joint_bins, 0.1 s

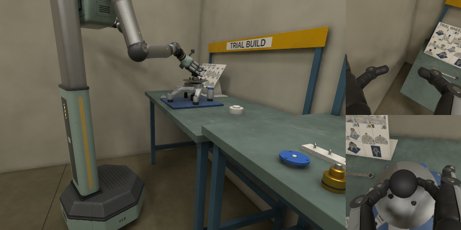R joints 1 21 -19 106 10 -56 114, 623 -255 1000, 75 -10 -65, -13 -99 0, 47, tips 0 -34 144, 23 84 143, 0 31 146, -23 77 146. L joints 45 84 -58 122 -24 -39 -167, 613 398 1201, 85 4 -53, 5 -100 0, 54, tips 0 37 133, 23 -102 129, 0 -35 135, -23 -101 131. Torso joints 932. Base. Camera -411 -1226 1088, 63 73 -28, 76 -65 1

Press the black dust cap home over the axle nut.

128 128 128 126 128 130 128 65 128 128 128 128 128 128 128 128 128 128 128 128 128 128 128 128 128 128 128 108 128 128 128 128 128 128 128 128 128 128 128 128 128 128 128 128
